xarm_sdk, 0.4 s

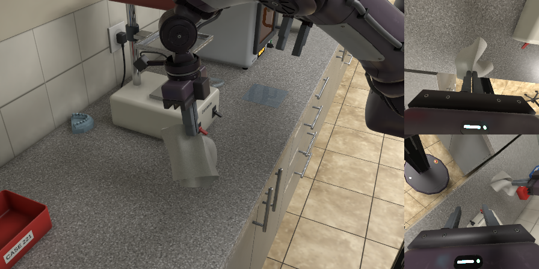R 339 -45 284, 6 48 -87, 51 74 44, 50. L 453 242 188, -14 0 -99, 4 -100 0, 2. Camera 144 852 647, 35 -74 -57, -90 -43 2
right.set_servo_cartesian([339.1, -45.1, 283.8, 153.1, -11.6, 151.4])
right.set_gripper_position(384)
left.set_servo_cartesian([452.9, 242.0, 188.5, -179.8, 8.2, 2.4])
left.set_gripper_position(18)

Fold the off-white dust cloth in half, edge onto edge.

right.set_servo_cartesian([341.8, -24.1, 248.8, 147.5, -24.6, 143.2])
left.set_servo_cartesian([452.8, 244.3, 199.9, -179.7, 5.7, 2.4])
left.set_gripper_position(7)
